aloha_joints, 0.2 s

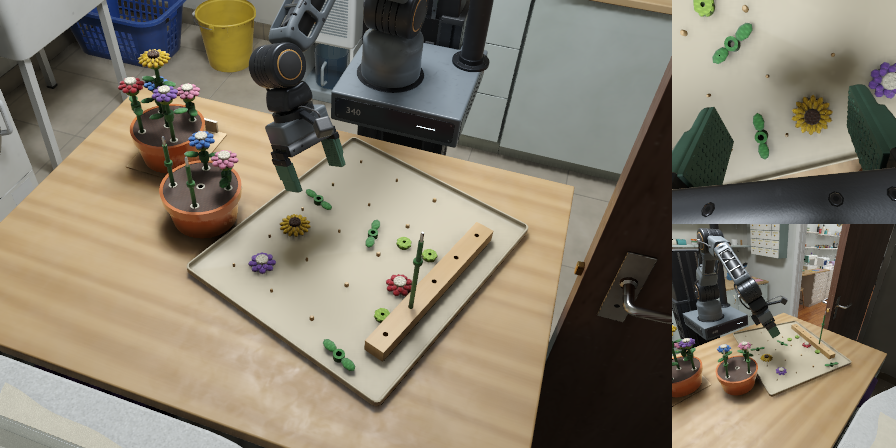R joints 8 27 93 33 54 91, 580 12 147, 21 42 -88, 89 -46 0, 88. Torso joints 509. Base. Camera 1383 331 898, -66 -23 -71, -34 94 2
[0.137, 0.479, 1.628, 0.574, 0.947, 1.586, 0.94, 0.509, 0.000, 0.000, 0.000]

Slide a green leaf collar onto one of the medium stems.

[0.091, 0.515, 1.612, 0.546, 0.976, 1.502, 0.94, 0.509, 0.000, 0.000, 0.000]
